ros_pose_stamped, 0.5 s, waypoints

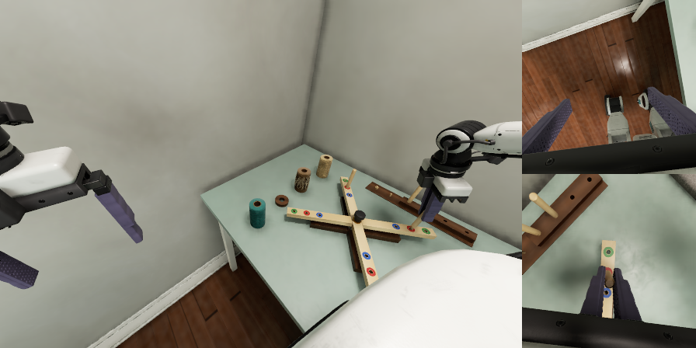R 182 -644 136, -17 -17 -97, -69 72 0, 13. L 399 131 297, 0 0 -100, 0 -100 0, 128. Base. Head -30 39. Camera 144 -43 568, 67 -39 -63, -50 -87 0
right_pose: {position: {x: 0.1824, y: -0.6440, z: 0.1364}, orientation: {x: 0.372, y: -0.920, z: 0.045, w: 0.113}}
right_gripper: {position: 0.0130}
left_pose: {position: {x: 0.3987, y: 0.1307, z: 0.2967}, orientation: {x: 1.000, y: 0.000, z: 0.000, w: 0.000}}
left_gripper: {position: 0.1280}
base: {forward: 0.0000, left: 0.0000, turn_left: 0.000}
head: {pan: -0.521, tilt: 0.684}

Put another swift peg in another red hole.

right_pose: {position: {x: 0.1824, y: -0.6439, z: 0.1193}, orientation: {x: 0.372, y: -0.920, z: 0.045, w: 0.113}}
right_gripper: {position: 0.0005}
base: {forward: 0.0002, left: 0.0001, turn_left: 0.000}
